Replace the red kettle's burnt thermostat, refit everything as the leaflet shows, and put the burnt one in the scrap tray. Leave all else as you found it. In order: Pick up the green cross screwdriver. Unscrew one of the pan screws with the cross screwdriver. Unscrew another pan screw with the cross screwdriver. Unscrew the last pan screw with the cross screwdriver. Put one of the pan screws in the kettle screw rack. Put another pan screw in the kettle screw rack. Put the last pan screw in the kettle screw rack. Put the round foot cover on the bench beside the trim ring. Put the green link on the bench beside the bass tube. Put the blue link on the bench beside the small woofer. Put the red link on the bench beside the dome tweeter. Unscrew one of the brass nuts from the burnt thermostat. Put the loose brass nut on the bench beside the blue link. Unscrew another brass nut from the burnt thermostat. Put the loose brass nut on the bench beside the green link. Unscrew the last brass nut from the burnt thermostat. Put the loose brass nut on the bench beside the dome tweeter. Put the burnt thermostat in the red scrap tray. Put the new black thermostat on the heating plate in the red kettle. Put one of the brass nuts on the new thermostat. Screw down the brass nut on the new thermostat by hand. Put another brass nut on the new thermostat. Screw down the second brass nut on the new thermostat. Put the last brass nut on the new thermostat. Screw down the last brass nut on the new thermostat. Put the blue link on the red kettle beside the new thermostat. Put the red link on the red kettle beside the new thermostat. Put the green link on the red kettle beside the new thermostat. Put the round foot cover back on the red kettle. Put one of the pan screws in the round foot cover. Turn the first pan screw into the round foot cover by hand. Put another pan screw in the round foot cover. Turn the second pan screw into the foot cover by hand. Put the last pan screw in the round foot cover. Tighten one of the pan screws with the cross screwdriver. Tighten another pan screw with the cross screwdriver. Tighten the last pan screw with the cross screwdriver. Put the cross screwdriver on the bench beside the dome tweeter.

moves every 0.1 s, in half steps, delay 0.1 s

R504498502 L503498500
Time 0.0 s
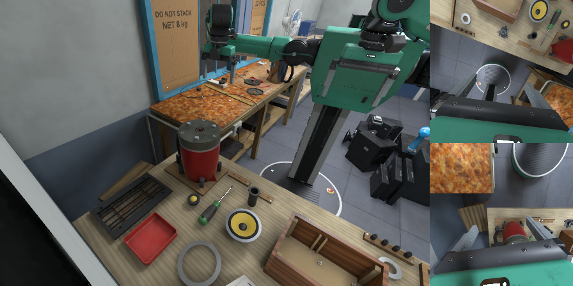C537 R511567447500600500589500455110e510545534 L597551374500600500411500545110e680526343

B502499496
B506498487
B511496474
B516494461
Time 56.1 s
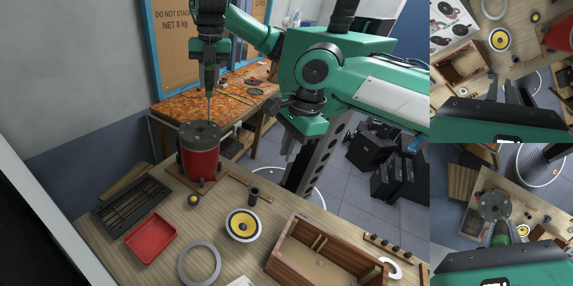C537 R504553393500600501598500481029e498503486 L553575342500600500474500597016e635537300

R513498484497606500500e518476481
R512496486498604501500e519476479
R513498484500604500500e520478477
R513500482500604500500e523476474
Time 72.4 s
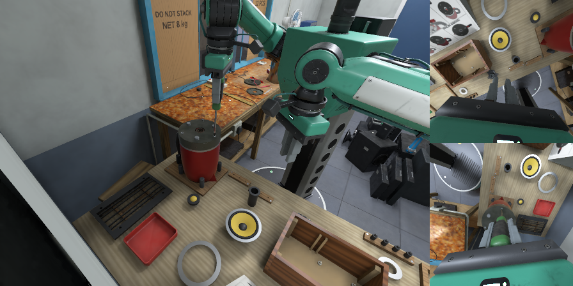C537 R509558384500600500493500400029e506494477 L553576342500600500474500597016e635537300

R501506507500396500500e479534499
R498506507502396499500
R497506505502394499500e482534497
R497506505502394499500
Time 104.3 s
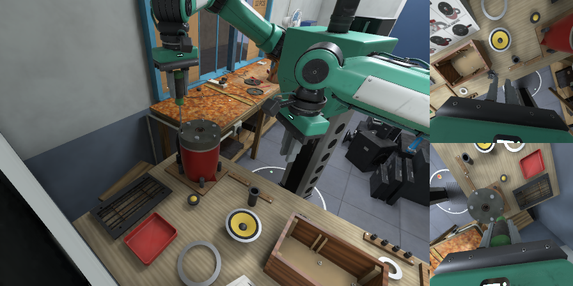C537 R481558386500600500418500443029e505496477 L553576341500600500474500597016e635536300

R501506504
R500506503
hold
hold
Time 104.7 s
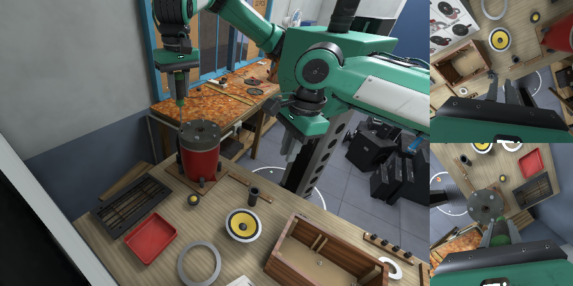C537 R481558387500600500417500444029e505496477 L553575342500600500474500597016e635536300

hold
R502506506500456500500
R502506506500412500500e487524500
R503508507502398499500
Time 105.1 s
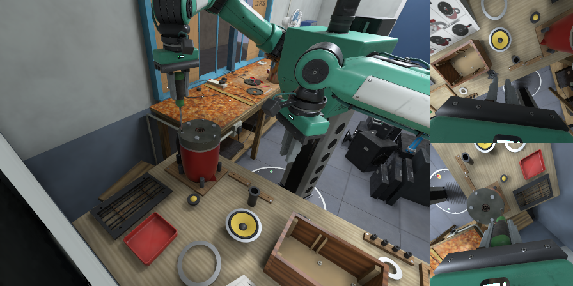C537 R482558387500600500432499427029e503498478 L553576342500600500474500597016e635537300

R503508507502396499500
R503506507502396499500e486526501
R501506507502396499500e489522499
R501506507502394499500
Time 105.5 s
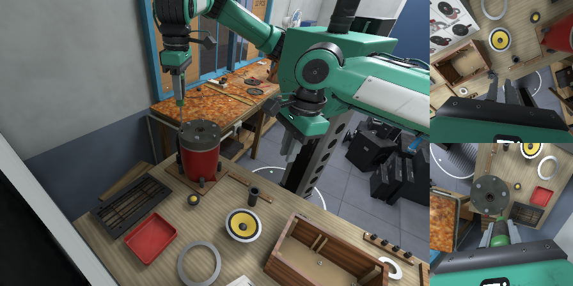C537 R482558387499600500502500400029e501502479 L553575342500600500474500597016e635537300

R501506507502394499500e487528500
R501506507502394499500
R499506506502394499500e490524497
R499506506502396499500
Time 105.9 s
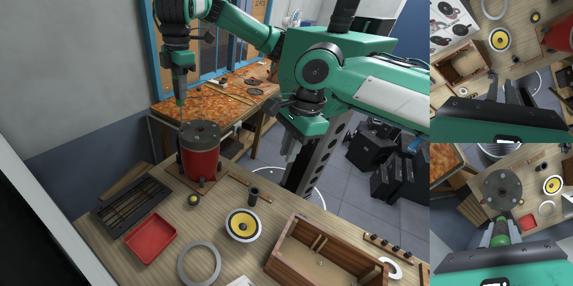C537 R482558388499600500573501431029e498506480 L553576342500600500474500597016e635536300

R499506506502394499500
R498506504502394499500e492524493
R497506502500396497500
R498506501500396497500e495522491
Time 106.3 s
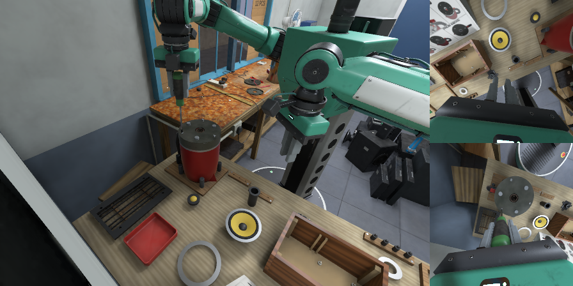C537 R481558388499600500600501503029e497511480 L553576342500600500474500597016e635536300

R498506501502394499500
R500506500500394500500
R500506503499394498500e493520495
R498506501500394497500
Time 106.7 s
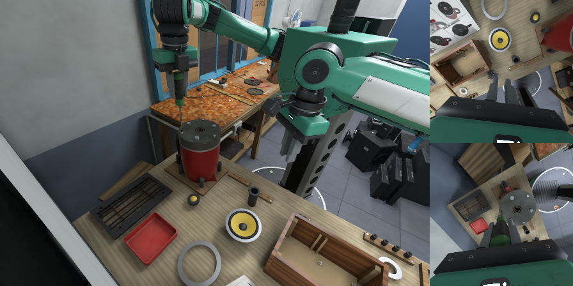C537 R480558388499600500568500573029e496514479 L553576341500600500474500597016e635537300

R498506501500396497500
R501506502502396499500e497518493
R503506500500394500500
R503506500500394500500e498516491
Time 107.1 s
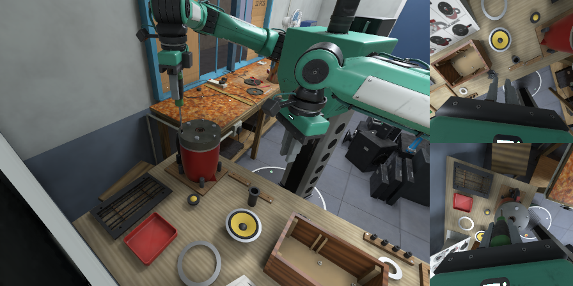C537 R480558387499600500497500600029e495517478 L553575341500600500474500597016e635536300

R503506500500402497500
R501500502500438497500
R501494502
R501492504
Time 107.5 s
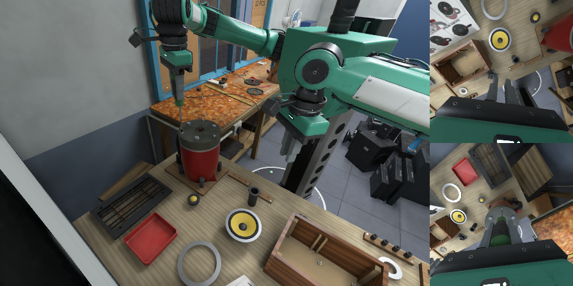C537 R480558387500600500444500583029e495518478 L553576341500600500474500597016e635537300

R502490506500506500500
R502492506500542500500e503490498
R501496504500582500500e504488499
R499498506498600501500
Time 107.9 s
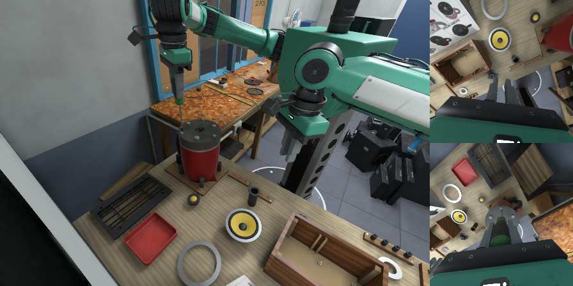C537 R480557387500600500464500593029e495516478 L553575342500600500474500597016e635536300

R501498507500602500500e503492500
R502496509500604500500
R503496507501604502500e504490499
R505498506500604500500e505488496
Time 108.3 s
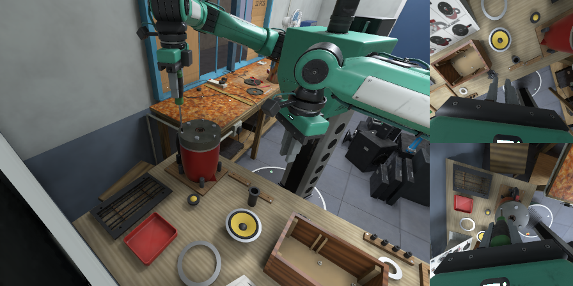C537 R480557388500600500540500592029e496514479 L553576342500600500474500597016e635536300

R504498505500602500500e506488498
R504498505500602500500
R504500502500604500500e506488495
R504500502500602500500
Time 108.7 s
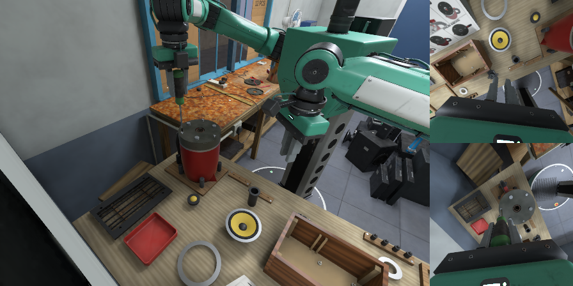C537 R481557388500600500593500537029e497511480 L553576342500600500474500597016e635536300

R505498503500604500500
R505498503500604500500e507486497
R504498502500604500500
R504498502498604501500e509484495
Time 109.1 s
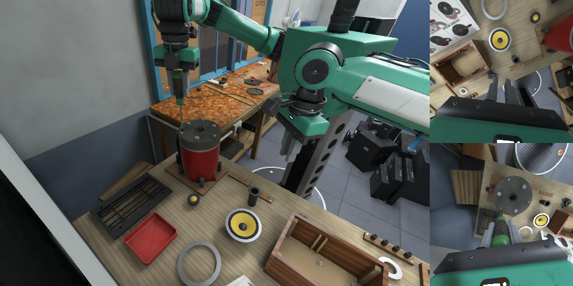C537 R481557388500600501592500460029e498507480 L553576342500600500474500597016e635536300

R503498500498602501500
R503496500500602500500e512484493
R503496500500602500500
R503496500500602500500e512484493
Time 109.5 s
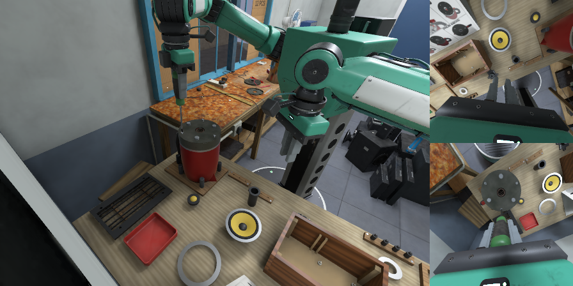C537 R482557387500600501537500407029e501503479 L553576342500600500474500597016e635537300

R501498502498602501500
R498496501498602501500e512484490
R498498501500604500500
R500498500500604500500e514484486
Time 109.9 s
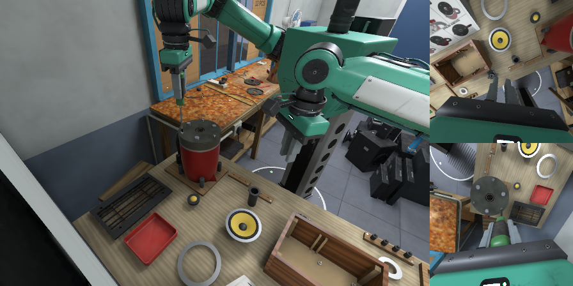C537 R482557387500600500461500408029e503499478 L553576342500600500474500597016e635537300

R500500500498596501500
R500500503498560501500
R501506504
R500508503
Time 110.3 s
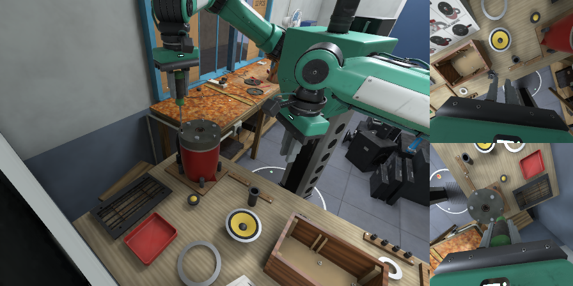C537 R482558386500600500418500443029e505496477 L553576341500600500474500597016e635537300

R501506502500500500500
R501506502
hold
hold
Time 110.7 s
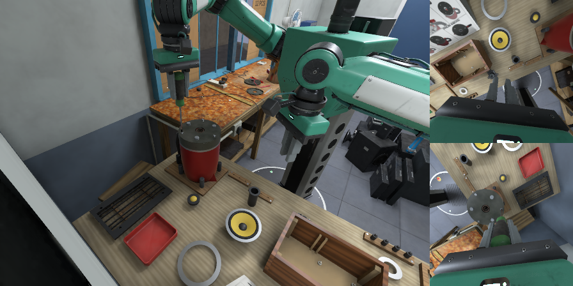C537 R481558386500600500417500444029e505497477 L553576342500600500474500597016e635537300

R501506504499456498500e493512498
R502506506499412498500
R503506507500398500500
R502506506500396500500e484526502
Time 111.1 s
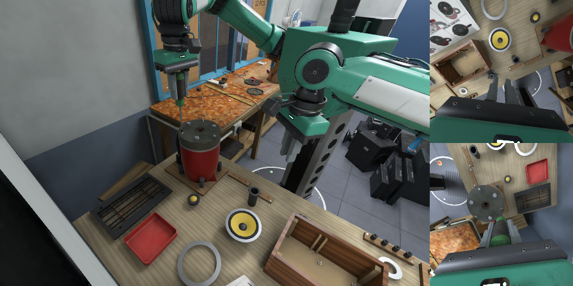C537 R482558387500600500447500415029e503500478 L553576342500600500474500597016e635537300

R501506507500394500500
R501506507500394500500e486526501
R501506507502394499500
R501506507502396499500e488526502
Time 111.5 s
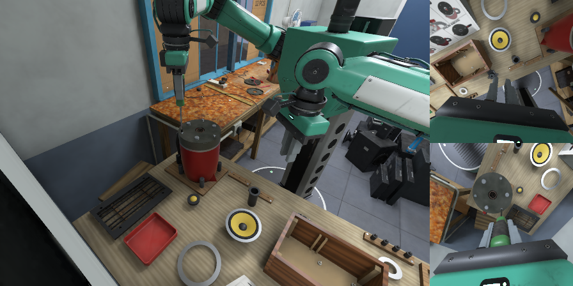C537 R482558387499600500523500403029e500504479 L553576342500600500474500597016e635537300

R501506507500396497500
R499506506500394497500e489526499
R499506506502394499500
R498506504500394500500e491524495
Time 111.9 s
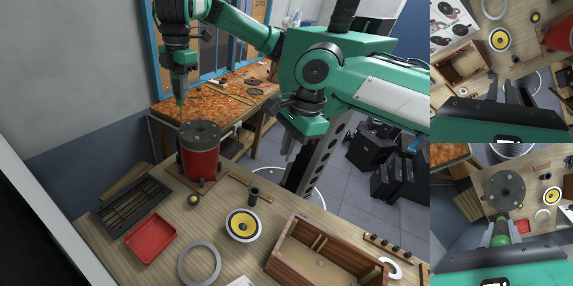C537 R481558388500600500585500447029e498508480 L553575342500600500474500597016e635536300

R498506504502396499500
R498506504500396497500e492524493
R498506504500394497500
R500506503499396498500e493522495
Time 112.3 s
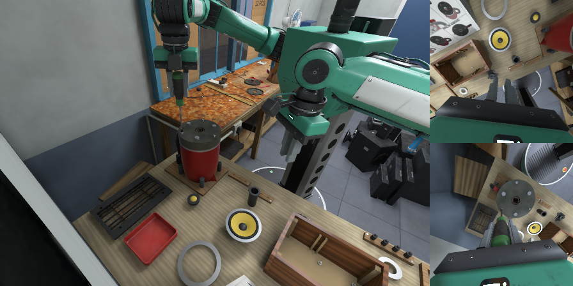C537 R481558388499600500597501522029e496511480 L553576341500600500474500597016e635536300

R500506503500396500500
R501506502502394499500
R500506500502394499500e495522491
R500506500500396497500
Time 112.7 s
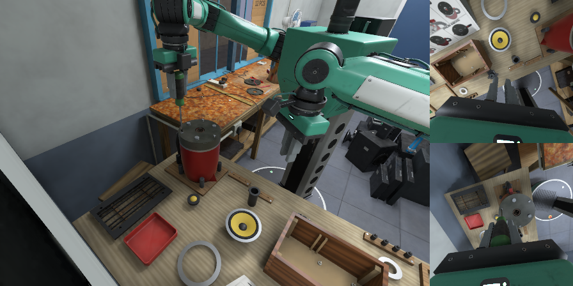C537 R480558388499600500553501585029e496514479 L553575342500600500474500597016e635537300

R501506502500394497500e497518493
R503508500500394497500
R503506500502394499500e498518488
R503506500502402499500
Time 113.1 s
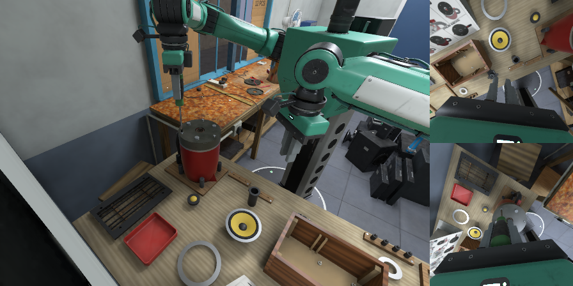C537 R480558387499600500478500597029e495517478 L553576342500600500474500597016e635537300

R501500502500438497500
R500494503
R501492504
R504490505500506500500
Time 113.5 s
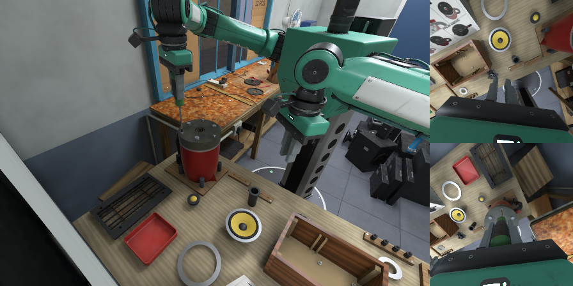C537 R480558387500600500444500583029e495518478 L553576341500600500474500597016e635537300

R504492505500542500500e504490499
R502496506500582500500e504486499
R501498507501600502500
R501498507501602502500
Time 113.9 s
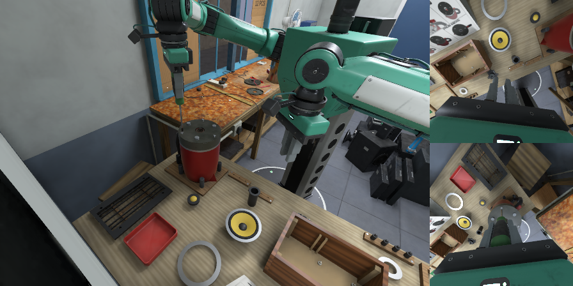C537 R480557387500600500482500598029e495516478 L553575342500600500474500597016e635537300

R502498506500604500500e504490502
R503498507500602500500
R505498506500602500500e504488499
R504498505500602500500e506488501
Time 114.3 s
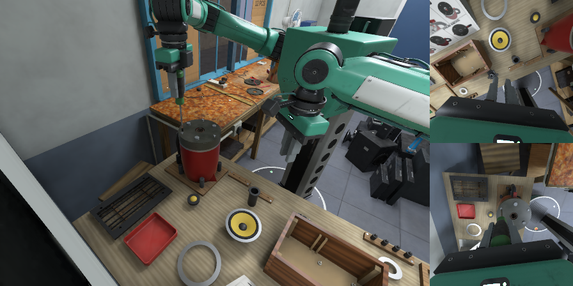C537 R481557388500600501557499582029e496513479 L553576342500600500474500597016e635536300

R504496505500604500500
R504498505500604500500e506488498
R504498505500602500500
R504496505500602500500
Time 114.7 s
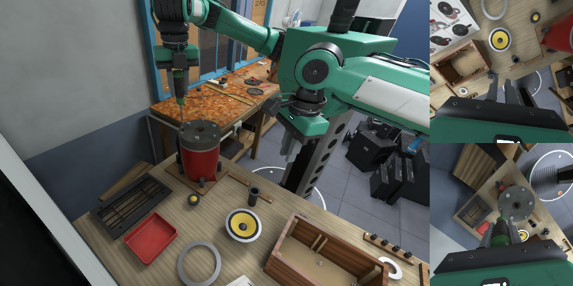C537 R481557388500600501598500518029e497510480 L553576341500600500474500597016e635537300

R502498503500602500500e507486497
R502498503500604500500
R504496502498604501500e509482495
R504498499498602501500
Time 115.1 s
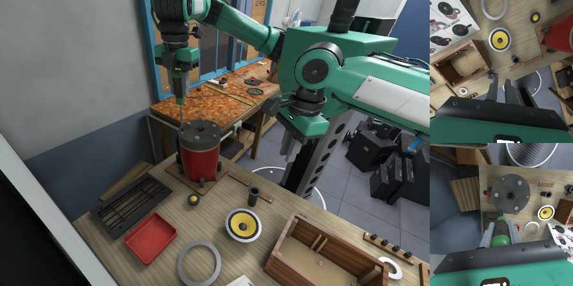C537 R482557388500600500582500443029e499506480 L553576342500600500474500597016e635536300

R503498500500602500500e511486488
R503498500500604500500
R503498500500602500500e512484490
R501496502500602500500
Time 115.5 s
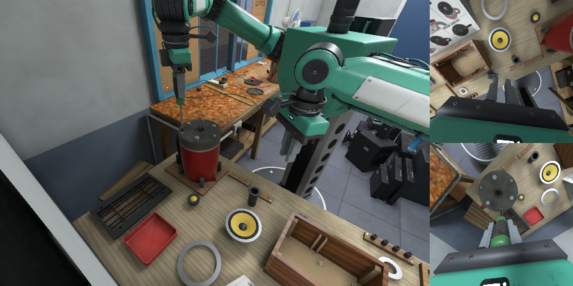C537 R482557387500600500518500402029e501502479 L553576341500600500474500597016e635537300

R500496500498602501500
R500498500498604501500e512482490
R500498503500604500500
R500498503500596500500e514484486
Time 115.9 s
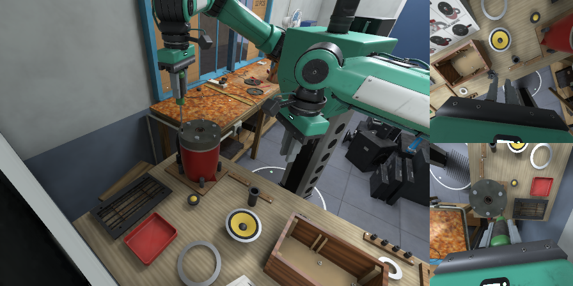C537 R482557387500600500443500418029e504497478 L553575342500600500474500597016e635536300

R498502501500560500500
R500504500
R502506503
R505506503500500500500
